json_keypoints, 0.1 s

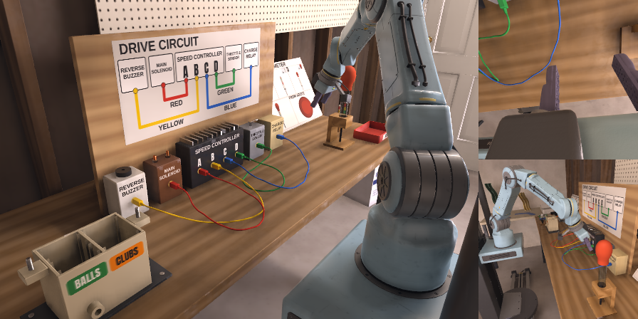R 519 -450 206, 42 0 -91, 0 -100 0, 60. Camera -63 600 523, 60 -69 -41, -75 -66 0
{"arm": {"points": [468.2, -450.6, 314.4, 518.7, -410.7, 205.6, 518.7, -490.3, 205.5]}}

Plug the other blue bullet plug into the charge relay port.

{"done": true}
